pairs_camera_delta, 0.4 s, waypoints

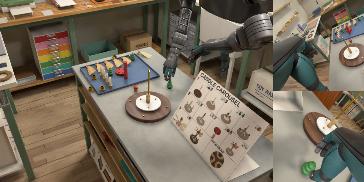R 201 -81 1620, -1 83 56, -53 46 -71, 44, tips 15 18 124, 24 76 126, 6 76 125, -10 40 66. L 253 -87 969, -13 74 66, 77 49 -40, 96, tips 15 12 123, 21 -106 124, 4 -106 125, -13 -107 122. Base. Camera 956, -1 -81 -58

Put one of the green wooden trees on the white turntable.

R: position x=+0 y=+9 z=+6 grip=-1 thumb thumb_x=+0 thumb_y=+0 thumb_z=+0 index index_x=+0 index_y=+0 index_z=+0 middle middle_x=+0 middle_y=+0 middle_z=+0 ring ring_x=+0 ring_y=+0 ring_z=+0 | L: position x=+0 y=+0 z=+0 | base forward=+0 left=+0 turn_left=+0.0
